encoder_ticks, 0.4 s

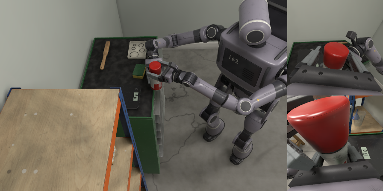R joints 32 55 -7 105 -83 69 -30, 503 -278 113, 53 72 -45, 81 -59 1, 69. L joints 76 -15 -61 62 -108 29 -11, 498 -290 196, 27 -95 -12, -96 -27 0, 88. Torso joints 368. Camera 1089 456 1211, -34 -51 -79, -75 65 -10
2415,2672,1972,3247,1107,2832,1703,69,2908,1872,1359,2759,821,2377,1921,88,368

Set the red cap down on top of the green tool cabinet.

2415,2673,1972,3248,1108,2832,1704,59,2908,1875,1358,2763,818,2379,1923,48,368
